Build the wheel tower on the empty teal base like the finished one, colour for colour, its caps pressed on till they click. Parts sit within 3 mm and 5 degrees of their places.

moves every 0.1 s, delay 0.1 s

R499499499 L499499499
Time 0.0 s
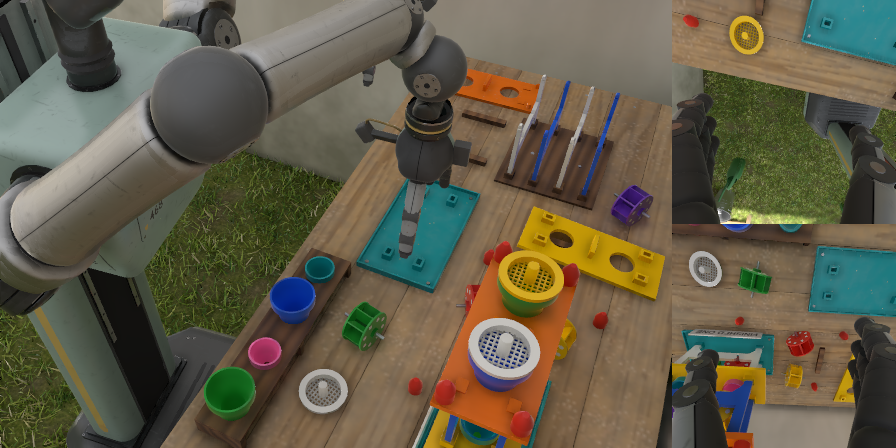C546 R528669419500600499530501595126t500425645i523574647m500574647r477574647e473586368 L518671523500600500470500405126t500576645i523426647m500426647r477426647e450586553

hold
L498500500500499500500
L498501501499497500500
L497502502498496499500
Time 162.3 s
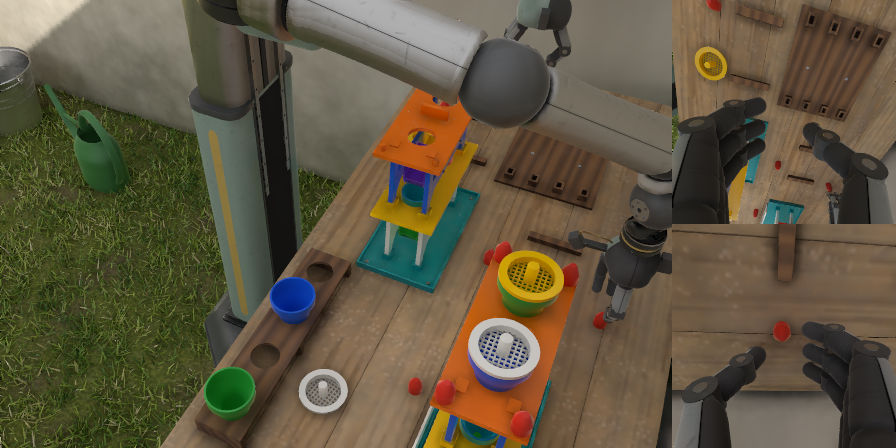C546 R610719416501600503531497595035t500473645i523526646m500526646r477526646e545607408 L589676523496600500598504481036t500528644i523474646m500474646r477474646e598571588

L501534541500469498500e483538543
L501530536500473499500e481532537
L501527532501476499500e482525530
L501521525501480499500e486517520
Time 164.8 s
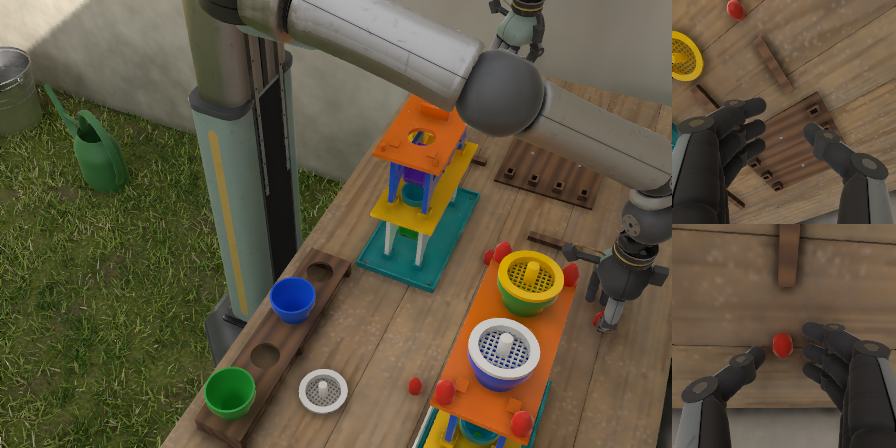C546 R609726416500600504531496595035t500473645i523526646m500526646r477526646e546613411 L590699549499600500588501547036t500528644i523474646m500474646r477474646e585593614

R498506499
hold
hold
Rt500499500
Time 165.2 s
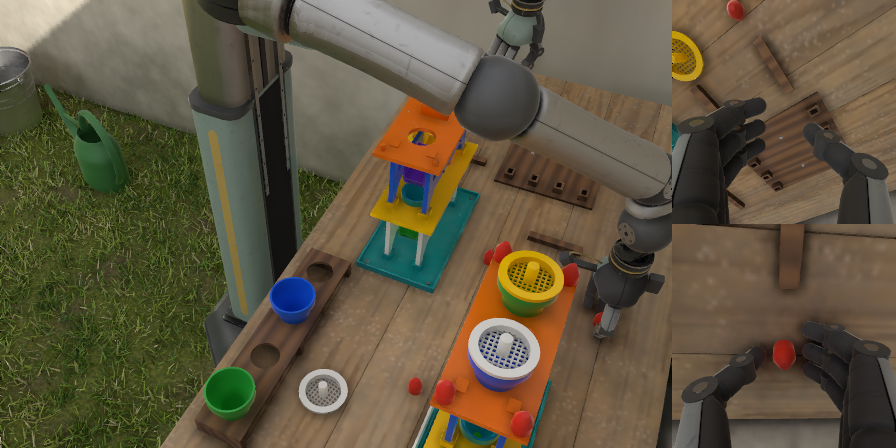C546 R609730416500600504531496595035t500473645i523526646m500526646r477526646e546616413 L590699549499600500588501547036t500528644i523474646m500474646r477474646e585593614

Rt500501500i500499500m500499500r500499500
Rt500505500i500495500m500495500r500495500
Rt500508500i500492500m500492500r500492500
Rt500510500i500490500m500490500r500490500
Rt500503500i500499500m500499500r500499500
Rt500506498i500497499m500497499r500497499
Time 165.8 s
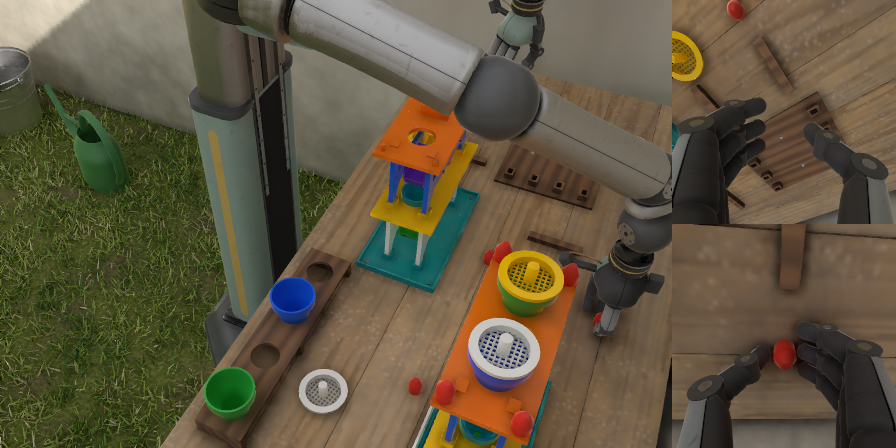C546 R609730416500600504531497595025t500478645i523520647m500520646r477520646e546616413 L590699549499600500588501547036t500528644i523474646m500474646r477474646e585593614

R498498501t500508497i500496499m500496499r500497499
R498490500t500508497r500496499
R499480499500499499500t500506498
R497470501500496499500t500505499m500493498r500498500
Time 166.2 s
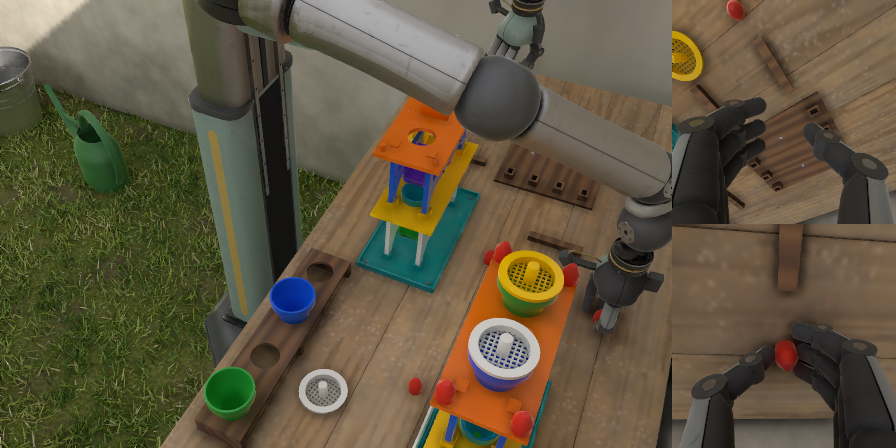C546 R609729416500600504531496595018t500484643i523515646m500519647r477515646e545615412 L590699549499600500588501547036t500528644i523474646m500474646r477474646e585593614

R494464506500493500500
R489461514500488500500i500499500m500492498e497467485
R483462524500484501500r500499500e496467488
R479464530500483501500t500505499i500499500m500491498r500499500e496471491
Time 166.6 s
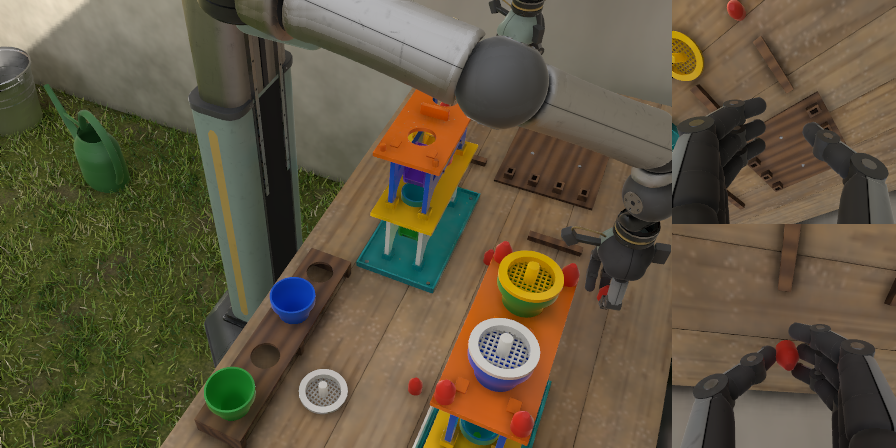C546 R607714419501600504520496598017t500484644i523514646m500519647r477514646e544602404 L590699549499600500588501547036t500528644i523474646m500474646r477474646e585593614

R477466534501482500500i500499500
R477469534501482500500t500506498r500499499
R476470534500482501500i500499500m500491497r500498500e500475502
R477468534500482501500e501474505
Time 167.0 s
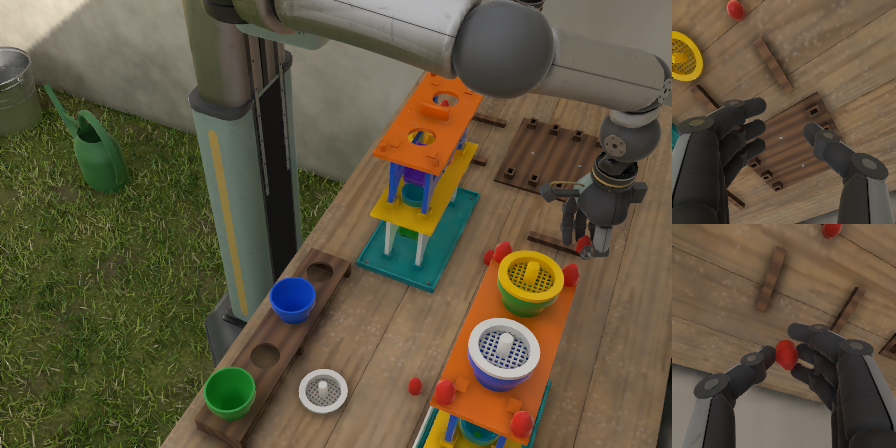C546 R597700433500600504493496600017t500484644i523512645m500519647r477513645e541590399 L590699549499600500588501547036t500528644i523474646m500474646r477474646e585593614

R477468535500481500500e501476506
R477469535501482500500e501478507
R476469534501483501500
R476468535500482501500
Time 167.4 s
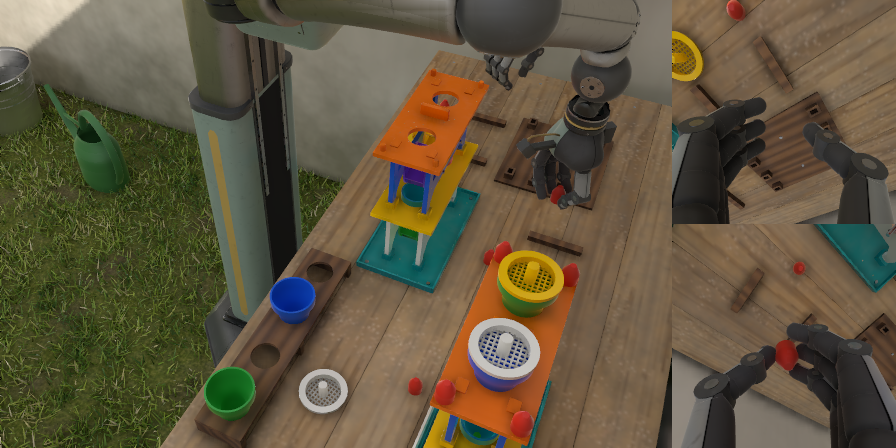C546 R587686448499600504466496594017t500484644i523512645m500519647r477511646e541579401 L590699549499600500588501547036t500528644i523474646m500474646r477474646e585593614

R477469535500482501500
R477469534501482500500
R476468535501482500500
R476469534500482501500
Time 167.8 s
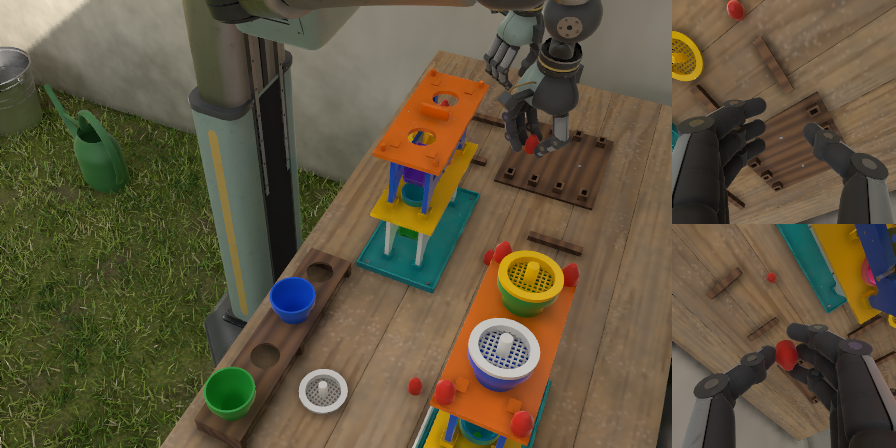C546 R577672464498600503441496581017t500484644i523512645m500519647r477511646e541569406 L590699549499600500588501547036t500528644i523474646m500474646r477474646e585593614

R476468534500482501500e502476521
R476469535500482500500e501476522
R477471534500482500500e501479522
R479479531501485501500e502486521
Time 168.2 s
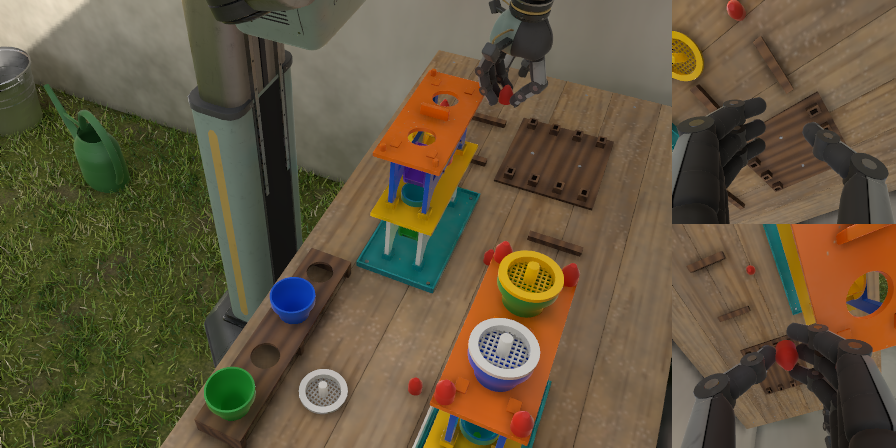C546 R567659478497600502422496562017t500484644i523512645m500519647r477511646e542559414 L590699549499600500588501547036t500528644i523474646m500474646r477474646e585593614

R481489527501487501500
R487504516500491500500
R494514507500494500500
R498512502
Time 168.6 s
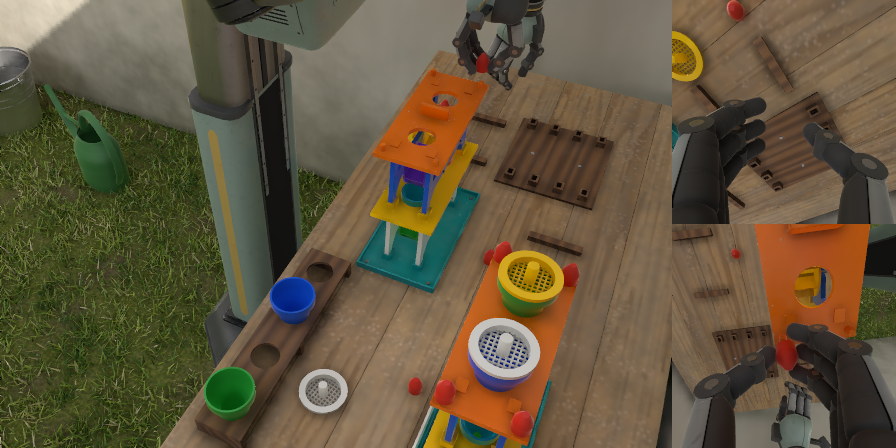C546 R559654489496600501411496545017t500484644i523512645m500519647r477511646e543555422 L590699549499600500588501547036t500528644i523474646m500474646r477474646e585594613

R499504500501499500500
hold
hold
hold
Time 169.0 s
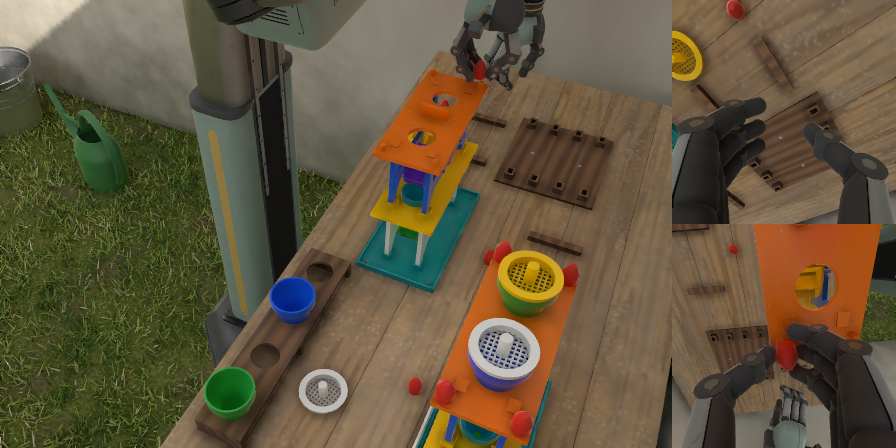C546 R559657490495600502410495543017t500484644i523512645m500519647r477511646e544557423 L590699549499600500588501547036t500528644i523474646m500474646r477474646e585594613

R501500499501500501500
R503502498501500502500
R503503497501500502500
R501503498501500501500
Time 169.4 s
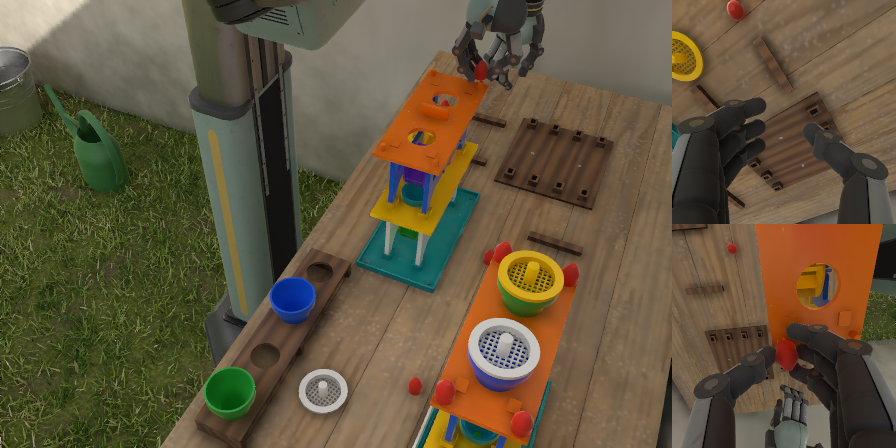C546 R560658490494600503410493543017t500484644i523512645m500519647r477511646e544558422 L590699549499600500588501547036t500528644i523474646m500474646r477474646e585594614

R500504499
R499504500
R498504500
R498504500
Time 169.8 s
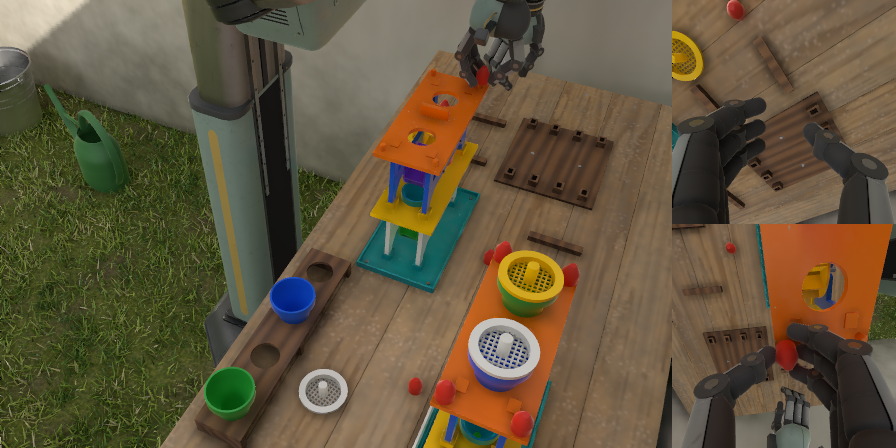C546 R561660490493600504410492543017t500484644i523512645m500519647r477511646e545559422 L590699549499600500588501547036t500528644i523474646m500474646r477474646e585594614

R498504500
R499503500
R499503499
R498502499
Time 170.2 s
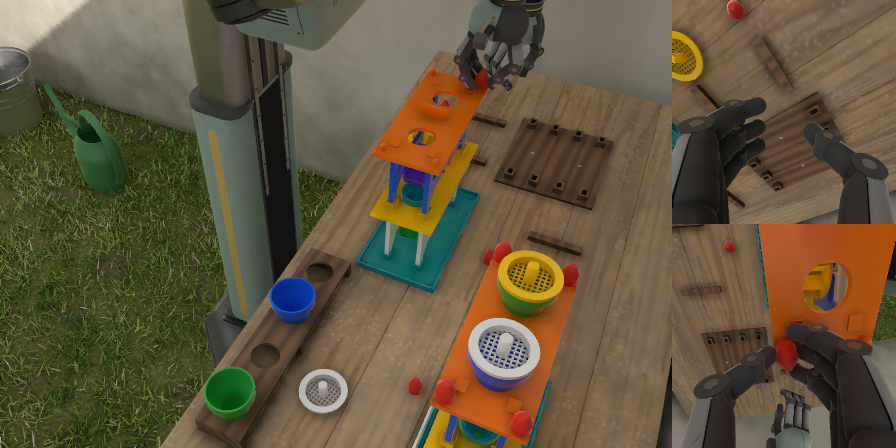C546 R561662490493600503410492543017t500484644i523512645m500519647r477511646e546560422 L590699549499600500588501547036t500528644i523474646m500474646r477474646e585594614

R498501500
Rt500505499i500499500m500490497
hold
hold
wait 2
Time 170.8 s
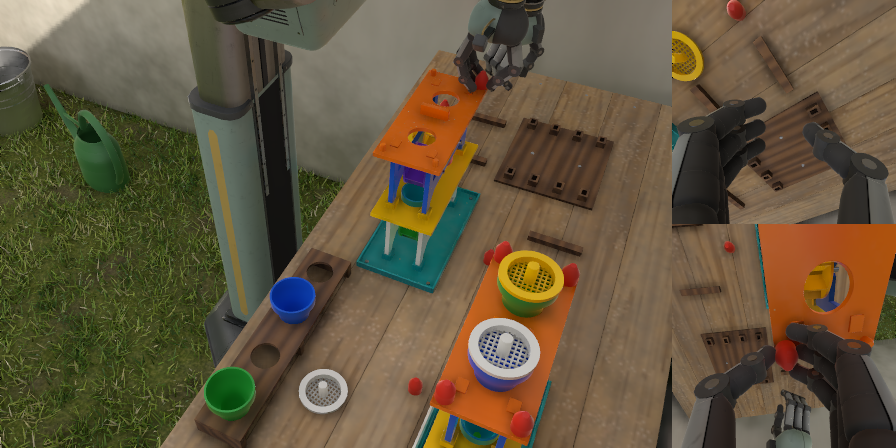C546 R561662490493600504410492543017t500484645i523511645m500518647r477511646e546561422 L590699549499600500588501547036t500528644i523474646m500474646r477474646e585594613

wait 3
Rt500503499m500494498
R499499499500501500500t500501500m500499500
Rt500499500i500501500m500501500r500501500
R498500500500500500500
R498500500t500498500i500502500m500500499r500502500
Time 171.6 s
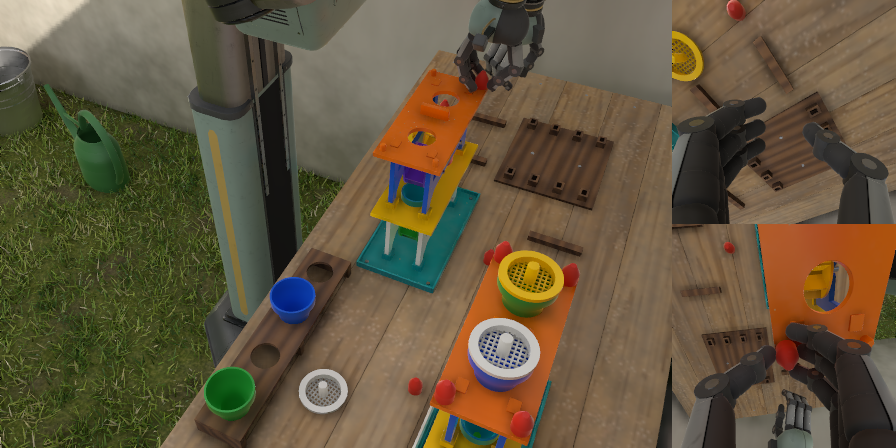C546 R561662490493600503410492543019t500483645i523511645m500520647r477511646e546561422 L590699549499600500588501547036t500528644i523474646m500474646r477474646e585594614

Ri500502500m500501500r500502500
Rt500495500i500505500m500505500r500505500
R499498499t500492500i500510501m500507500r500510501
R498489499t500491500i500512501m500507500r500512501
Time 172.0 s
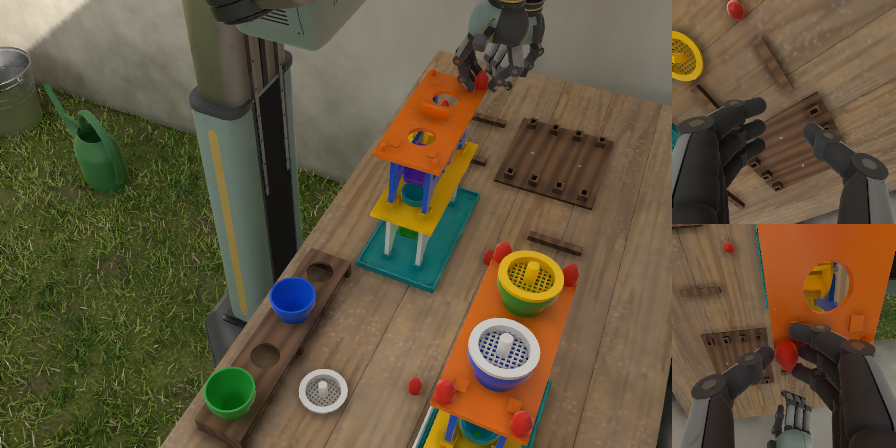C546 R561662490493600503410492543023t500481645i523514645m500521647r477514646e546561422 L590699549499600500588501547036t500528644i523474646m500474646r477474646e585594614

R498478497m500503500
R496472487500500499500m500500499
R494471474
R492477462499500499500m500499500
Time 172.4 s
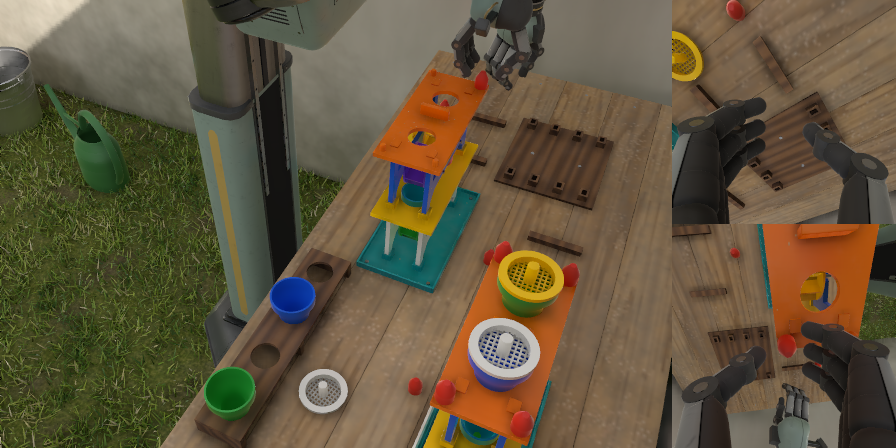C546 R560653486494600503410493543036t500473645i523525646m500526647r477525647e543556419 L590699549499600500588501547036t500528644i523474646m500474646r477474646e585594614

R490483455499500498500
R490484451499500498500e468489464
R490485452499499499500e466490467
R490485452498499499500e466493469
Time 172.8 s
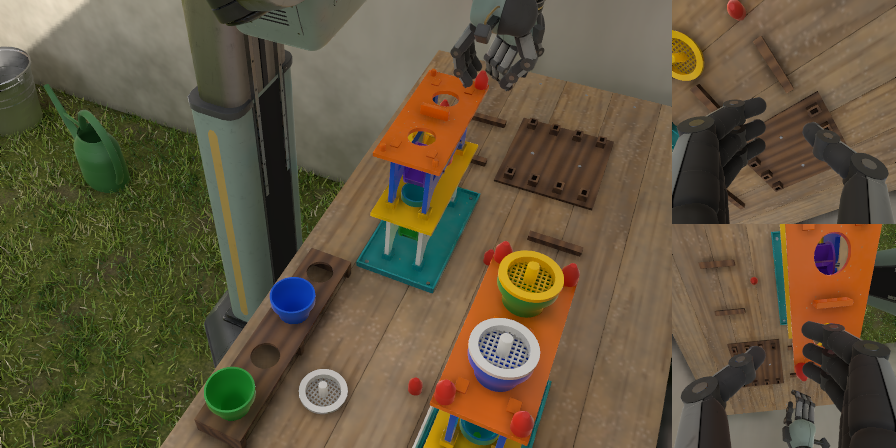C546 R557645466496600503410495543036t500472645i523526646m500526647r477526647e530551403 L590699549499600500588501547036t500528644i523474646m500474646r477474646e585594614

R490485452498500499500e461488473
R490485452e457484478
R490486454499500499500e460490479
R491487458498500498500e464494483
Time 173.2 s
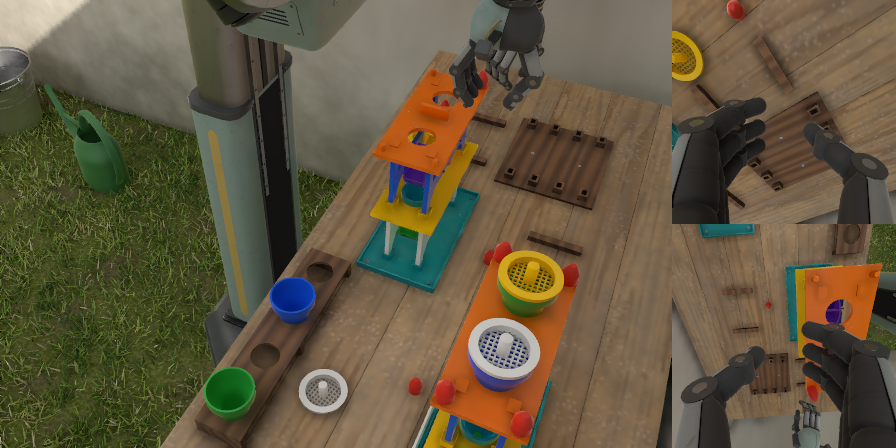C546 R554640448497600501410497543036t500472645i523526646m500526647r477526647e512546390 L590699549499600500588501547036t500528644i523474646m500474646r477474646e585594614

R492489464e468491491
R494491471e475493494
R495492478499500499500e482497494
R497496488
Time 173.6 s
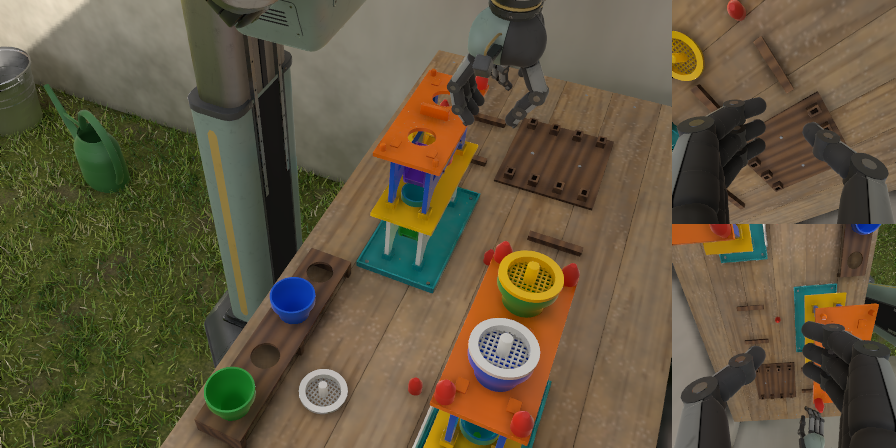C546 R551634430499600500410499543036t500472645i523526646m500526647r477526647e498543384 L590699549499600500588501547036t500528644i523474646m500474646r477474646e585594614

hold
hold
hold
hold
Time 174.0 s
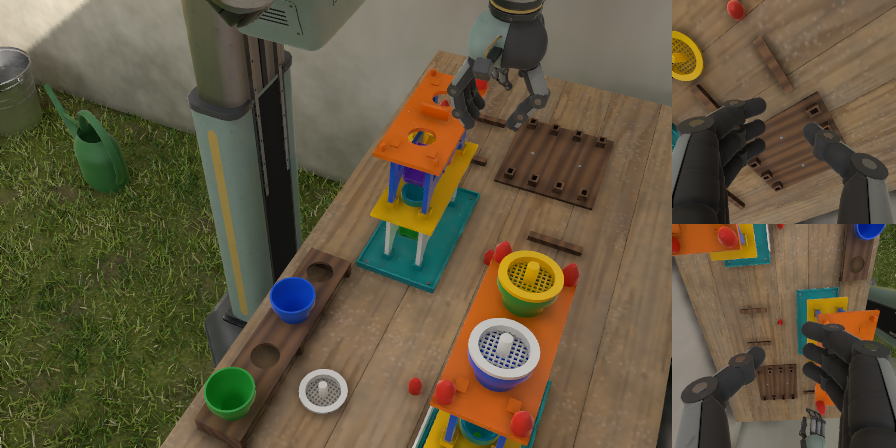C546 R551634428500600500410500543036t500472645i523526646m500526647r477526647e495543383 L590699549499600500588501547036t500528644i523474646m500474646r477474646e585594614

R498499500 B499500500
B491500500
B477500499
B461499499
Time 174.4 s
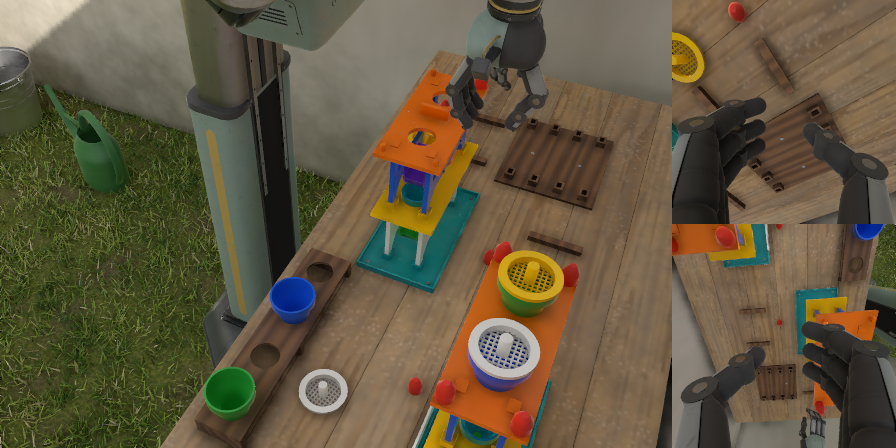C546 R549634429499600500410499543036t500472645i523526646m500526647r477526647e494543383 L588699550499600500588501547036t500528644i523474646m500474646r477474646e584594614

B451499499
B446499499
B448500498
B454500499
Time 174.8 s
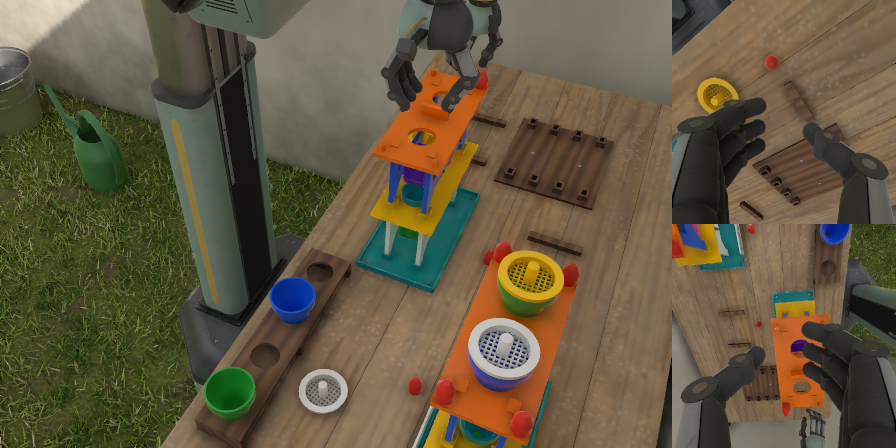C546 R527633439500600499410501543036t500472645i523526646m500526647r477526647e475542391 L567698559500600500588501547036t500528644i523474646m500474646r477474646e566594623

B469500499
B484500500
hold
hold
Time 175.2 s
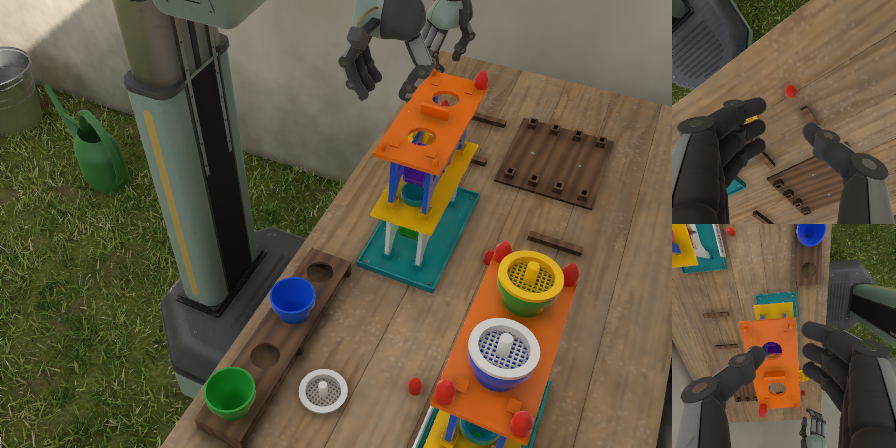C546 R516633444500600499410500543036t500472645i523526646m500526647r477526647e462543398 L556699564500600500588501547036t500528644i523474646m500474646r477474646e553594628

hold
hold
hold
hold
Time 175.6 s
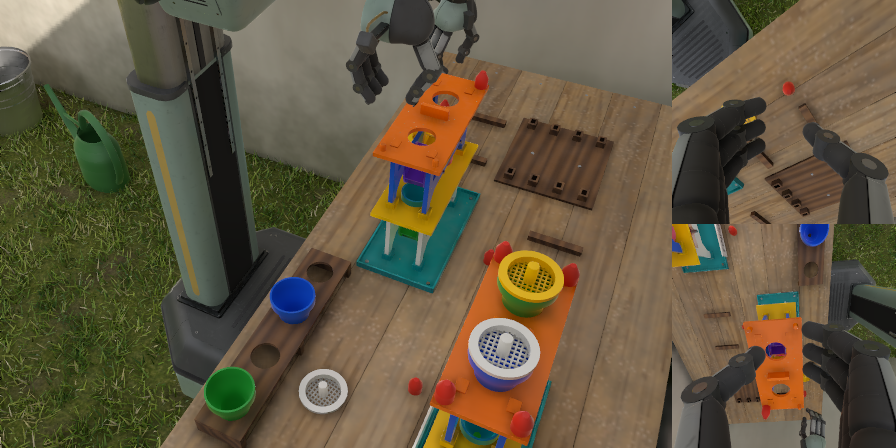C546 R518634443499600499410500543036t500472645i523526646m500526647r477526647e462543398 L558699564499600500588501547036t500528644i523474646m500474646r477474646e553594628

hold
hold
hold
L500501500
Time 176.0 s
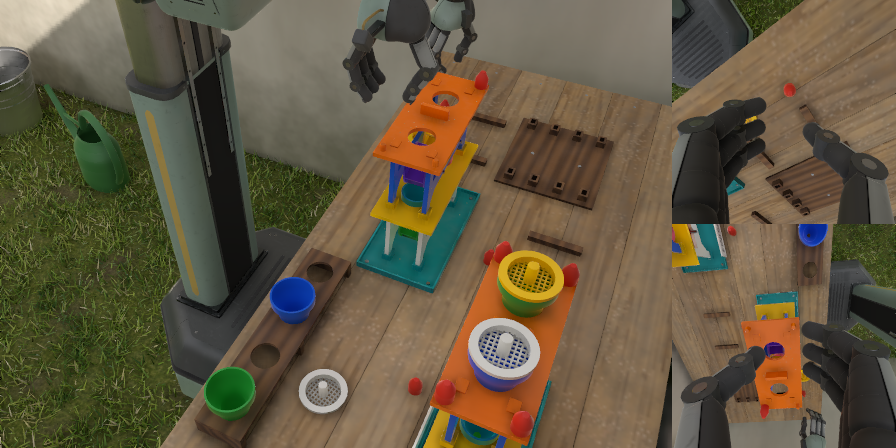C546 R518634443500600499410500543036t500472645i523526646m500526647r477526647e462543398 L557699564499600500588501547036t500528644i523474646m500474646r477474646e553594628

L501510502500500501500
L504521505499500502500
L505531504499500502500e501516499
L503535503499500502500e504517493
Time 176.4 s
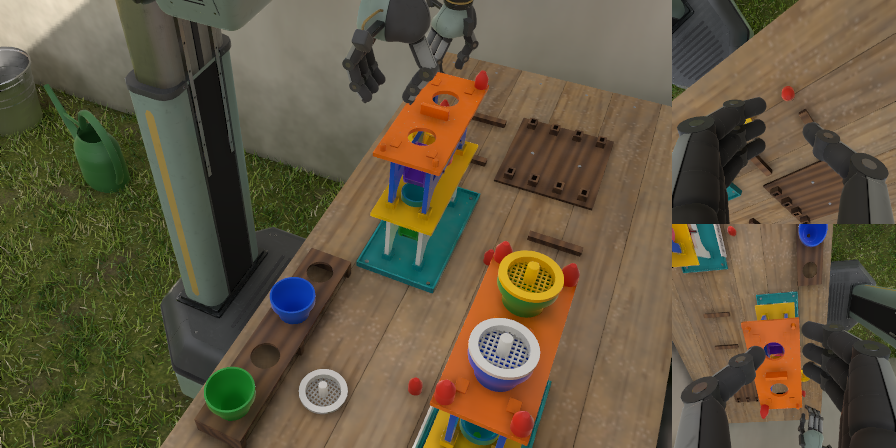C546 R517634443500600499410500543036t500472645i523526646m500526647r477526647e462543398 L559705565497600499588503547036t500528644i523474646m500474646r477474646e553595628

L501532501499500502500
L501524500
L499513500
L498503500
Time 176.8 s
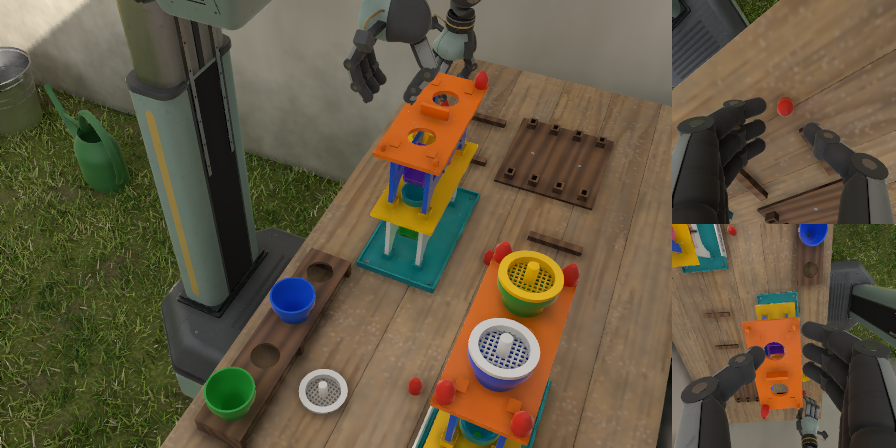C546 R518634443500600499410500543036t500472645i523526646m500526647r477526647e462542398 L560718566495600498588506547036t500528644i523474646m500474646r477474646e555601625

L498499500
hold
hold
L498502500
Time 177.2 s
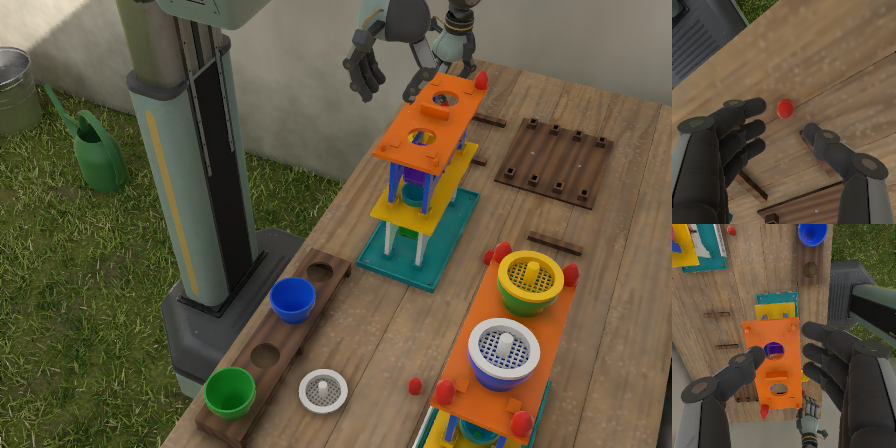C546 R518634443500600499410500543036t500472645i523526646m500526647r477526647e462542398 L560719566495600498588505547036t500528644i523474646m500474646r477474646e555602625

L497505501499500501500
L497508501
L498511501
L499515500
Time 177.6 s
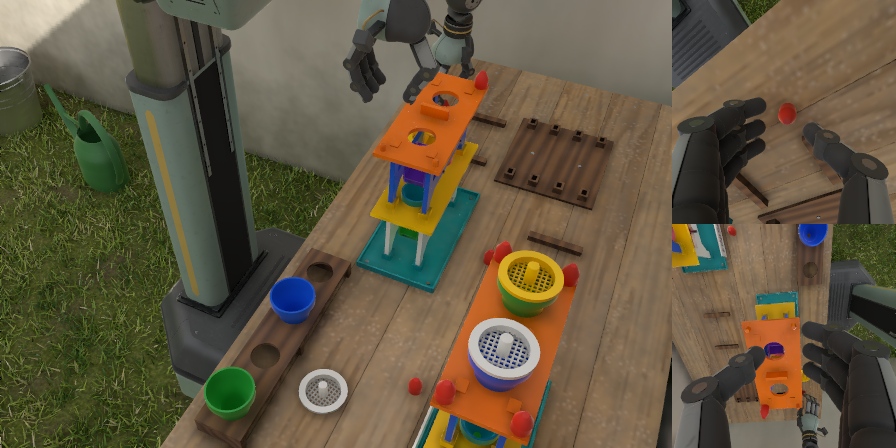C546 R518634443500600499410500543036t500472645i523526646m500526647r477526647e462542398 L559721566494600497588507547036t500528644i523474646m500474646r477474646e555603625

L499518500
L499515500
L498511500
L499505500
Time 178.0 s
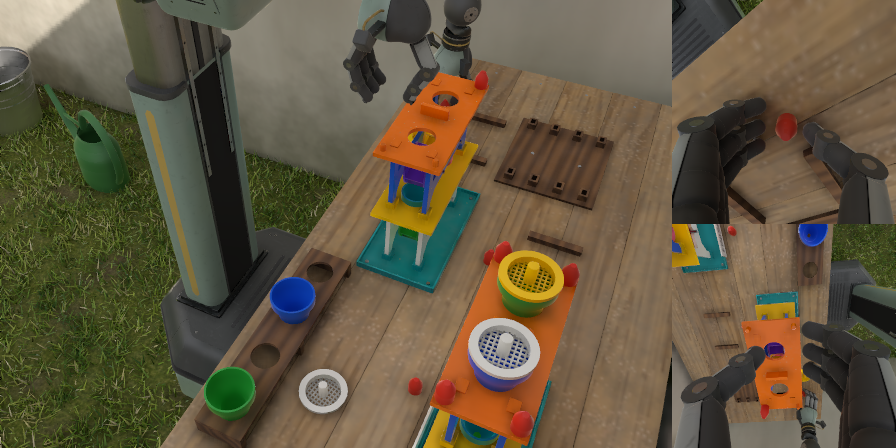C546 R518634443500600499410500543036t500472645i523526646m500526647r477526647e462542398 L559729566494600497588507547036t500528644i523474646m500474646r477474646e557606622

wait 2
Lt500499500i500501500m500501500r500501500
Lt500496500i500505500m500504500r500505500
Lt500492500i500508500m500508500r500508500
L499500500t500490500i500510500m500510500r500510500
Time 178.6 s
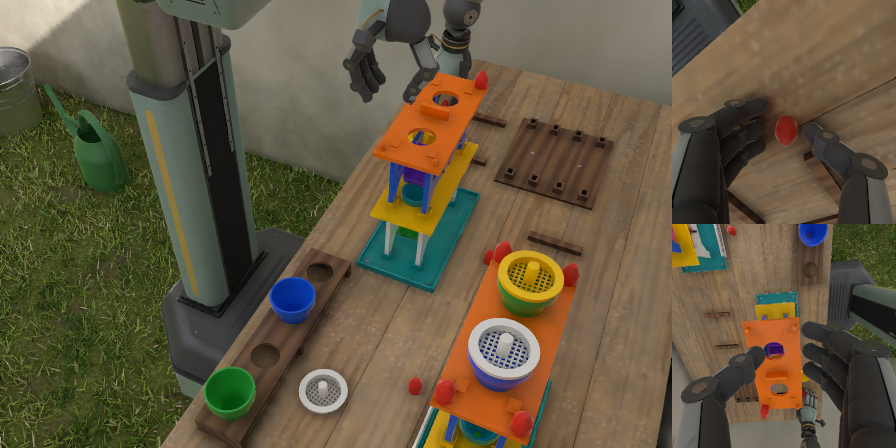C546 R518634443500600499410500543036t500472645i523526646m500526647r477526647e462542398 L559730566494600497588507547034t500527644i523476646m500475646r477476646e557607622

Lt500498500i500501500m500501500r500501500
Lt500495498i500503499m500502499r500502499
Lt500499500i500502500m500502500r500502500
Lt500497501i500503501m500504501r500504501
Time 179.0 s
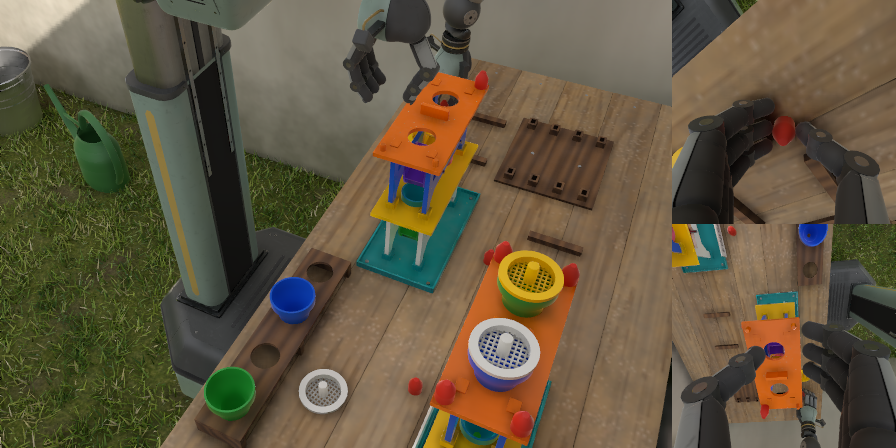C546 R518634443500600499410500543036t500472645i523526646m500526647r477526647e462542398 L559730566494600497588507547021t500520644i523482646m500481646r477482646e557607622

Lt500501500i500499500m500499500r500499500
Lt500497499i500500499m500500499r500499499
L499497500t500496498i500501499m500501499r500500499
L499490500t500495498i500502499m500503499r500502499
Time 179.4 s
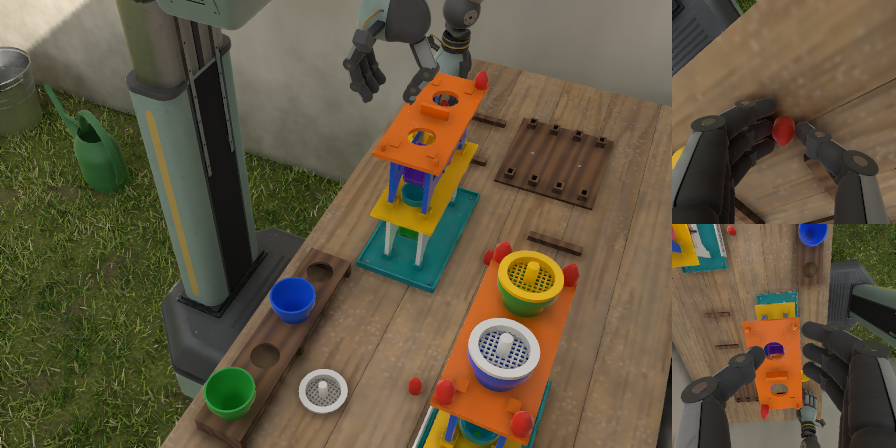C546 R518634443500600499410500543036t500472645i523526646m500526647r477526647e462542398 L559730566494600497588507547020t500520645i523484646m500482647r477484646e557607622

L499480499t500496499m500504499r500502500
L498470496
L497463492i500501500
L495458485t500497499m500505499r500501500
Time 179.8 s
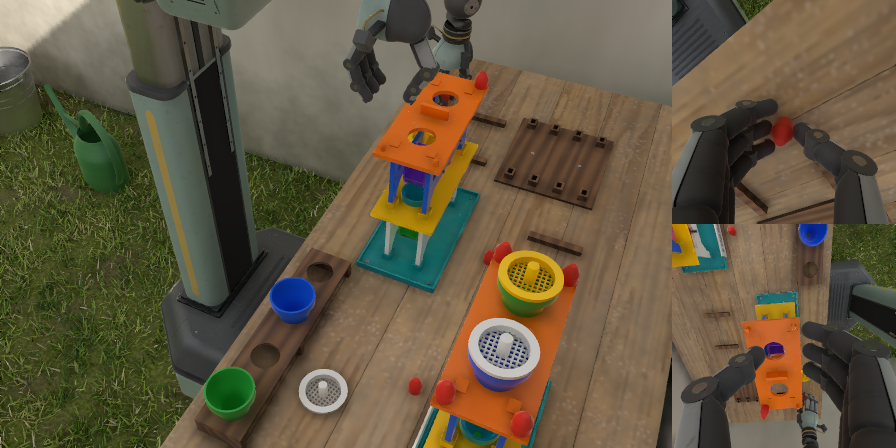C546 R518634443500600499410500543036t500472645i523526646m500526647r477526647e462542398 L559722565494600497588506547018t500517644i523485645m500481646r477485646e555604624

L493457478t500496499i500502500
L491459472t500495499m500506499r500501500
L489460467i500502500r500502500
Re501500501 L489461465m500507498e520484471
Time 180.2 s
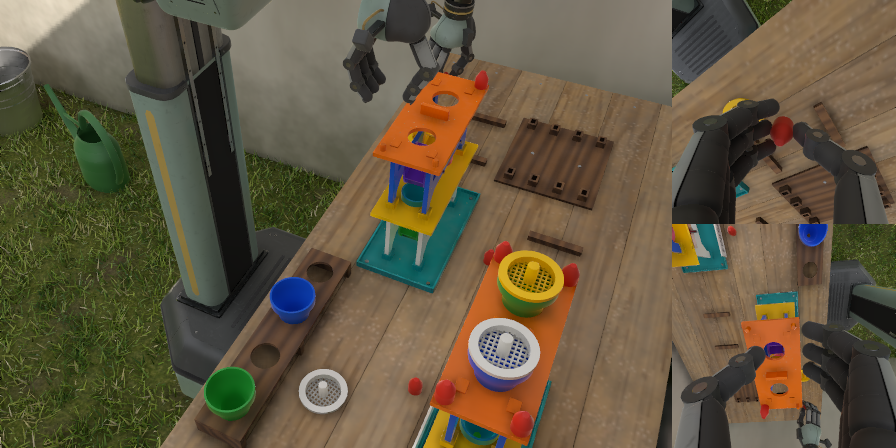C546 R518634443500600499410500543036t500472645i523526646m500526647r477526647e462542398 L556704556494600497588507547018t500517644i523487645m500481647r477486646e557598623

Re500500501 L489462466500500499500t500495499i500502500m500508498e520481468
L489461466r500502500e517480466
L488460465m500509498e516471462
L488461466t500494498i500501500m500509497e513460461
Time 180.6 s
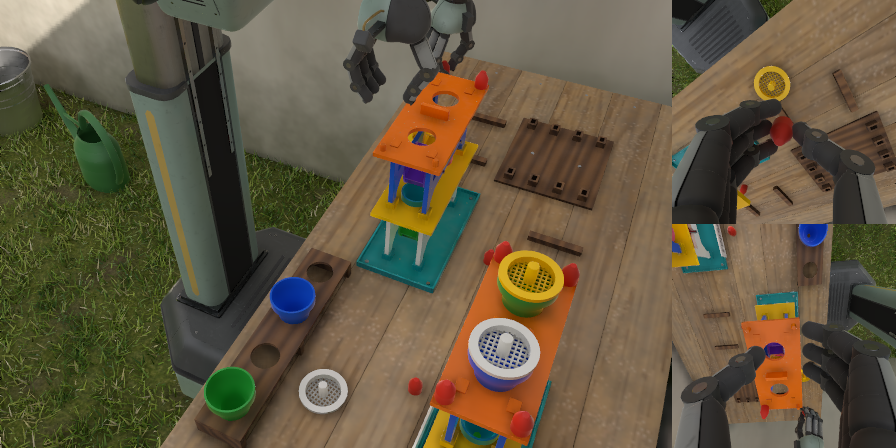C546 R518634443500600499410500543036t500472645i523526646m500526647r477526647e462543398 L552687541495600497588505546017t500516644i523489645m500481647r477488646e565591610

L489461466i500501500e508459459
L489463466m500509497e503461461
L489462466e499461464
L489461467e496466467
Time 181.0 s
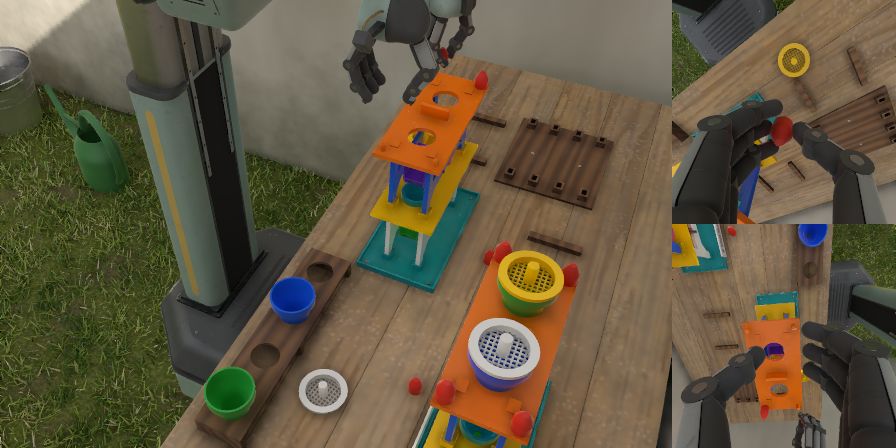C546 R518634443500600499410500543036t500472645i523526646m500526647r477526647e462542398 L548670526495600498588505546017t500516644i523490645m500482647r477489646e569573593

L489462467500500500500e496473469
L489463466e495476470
L489467467e491474469
L490485471e491478470
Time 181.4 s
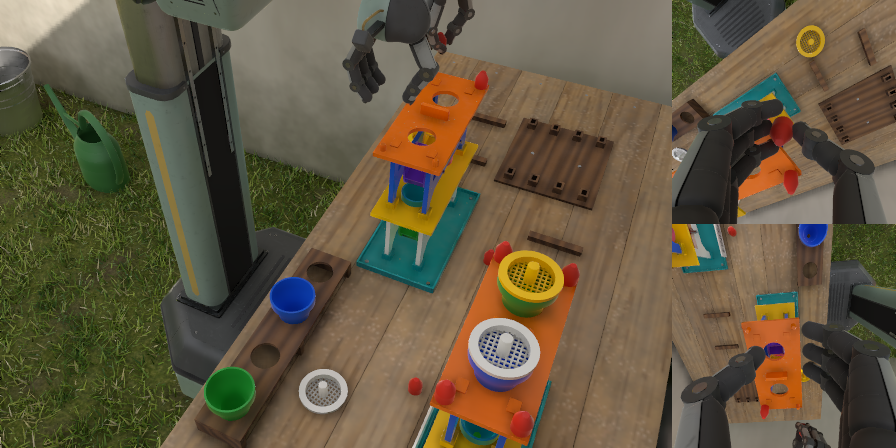C546 R518634443500600499410500543036t500472645i523526646m500526647r477526647e462542398 L544654511495600498588505546017t500516644i523490645m500482647r477489646e568559579

L492506478e497493473
L495518488
L498520497
L500512501
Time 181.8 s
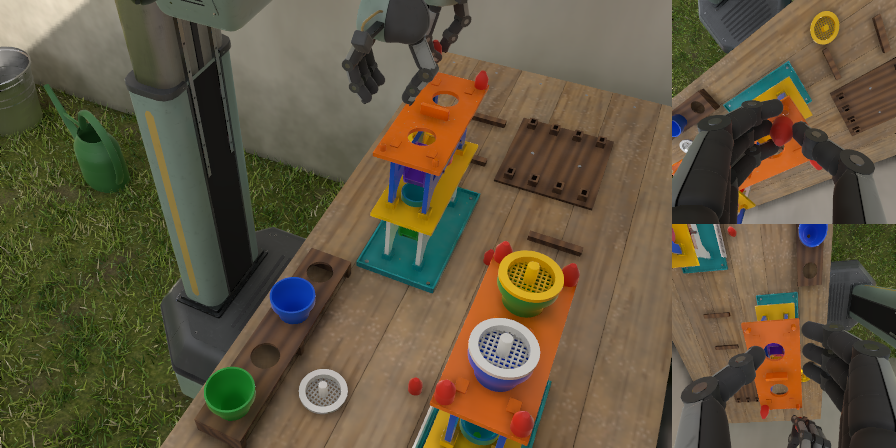C546 R517634443500600499410500543036t500472645i523526646m500526647r477526647e462542398 L541653501495600498588505546017t500516644i523490645m500482647r477489646e566555568

hold
L499500501500500500500
hold
hold
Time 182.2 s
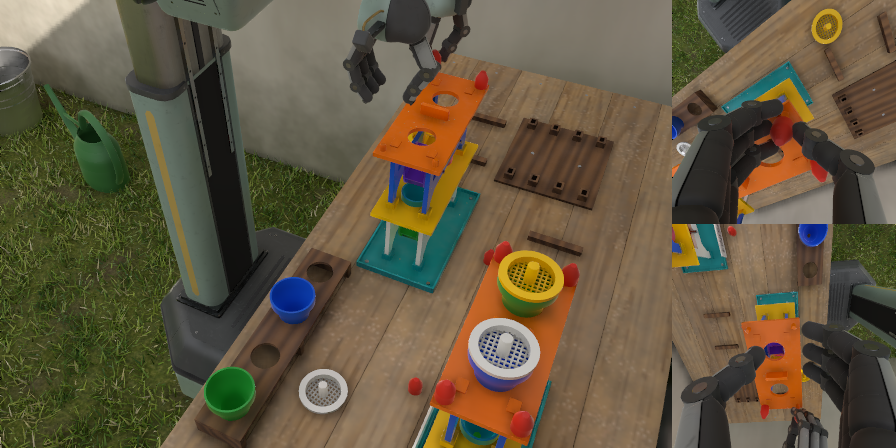C546 R518634443500600499410500543036t500472645i523526646m500526647r477526647e462542398 L541657501495600498588505546017t500516644i523490645m500482647r477489646e567557567

L500501502497500504500
L501503504494500508500
L502505505495500507500
L500505503
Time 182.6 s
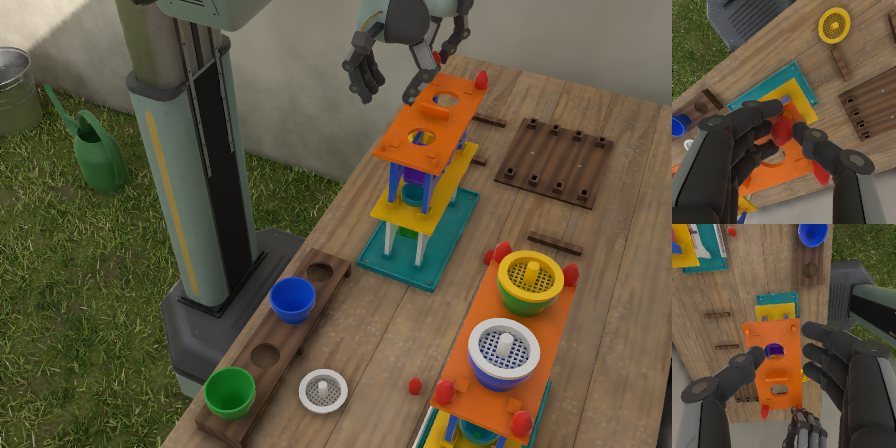C546 R517634443500600500410500543036t500472645i523526646m500526647r477526647e462542398 L541657501489599494588513546017t500516644i523490645m500482647r477489646e568560572

L499504500
L498503499
L498503500
L499504501
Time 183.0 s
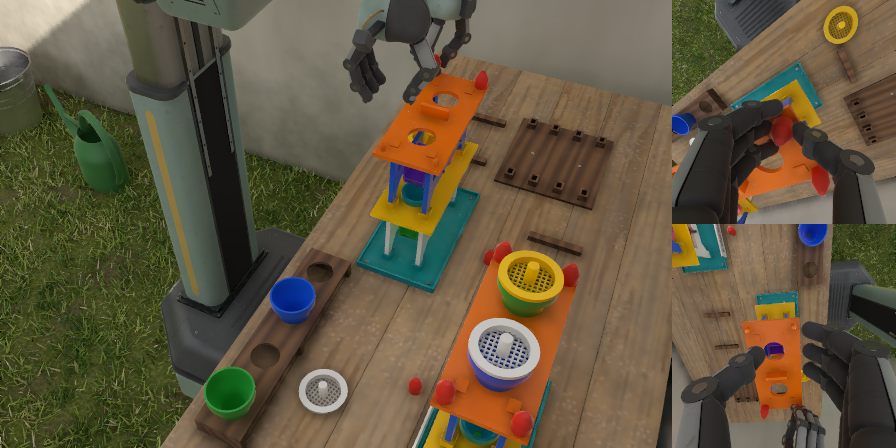C546 R518634443500600499410500543036t500472645i523526646m500526647r477526647e462542398 L541660502486599492588516546017t500516644i523490645m500482647r477489646e569562574

L499505501t500497499i500499500r500499500
L499504501t500499500i500498501m500507498r500498500
L499502501
hold
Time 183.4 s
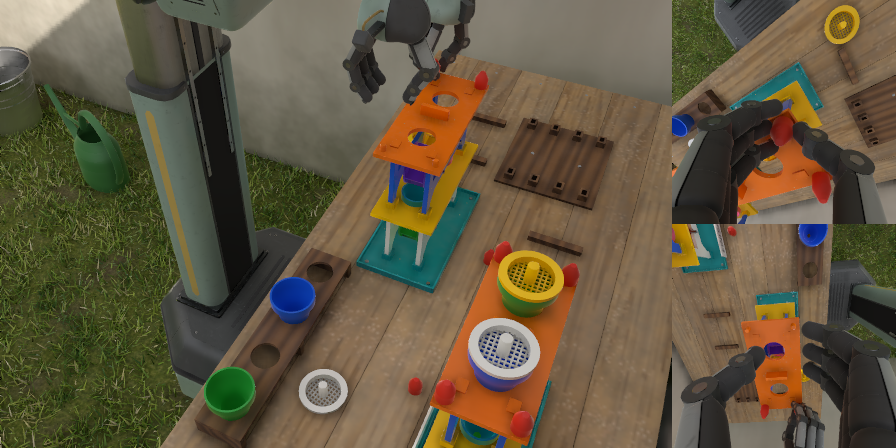C546 R518634443500600499410500543036t500472645i523526646m500526647r477526647e462542398 L541662502486599492588516546017t500516644i523489645m500482647r477488646e570564573

L499499501t500497499m500508498r500501500
Lr500501500
hold
Li500500499
